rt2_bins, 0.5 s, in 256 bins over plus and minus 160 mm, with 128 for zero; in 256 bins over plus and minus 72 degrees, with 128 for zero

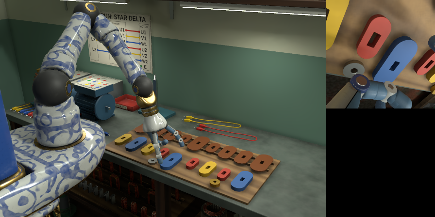R 353 -185 45, 1 -31 -95, 2 -95 31, 107, tips 0 28 101, 68 39 147, -68 39 147. Base. Camera -528 -857 693, 73 55 -39, 59 -81 -3

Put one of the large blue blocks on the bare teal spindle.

0 128 128 112 128 129 129 63 128 127 126 128 128 128 128 128 128 128 128 128
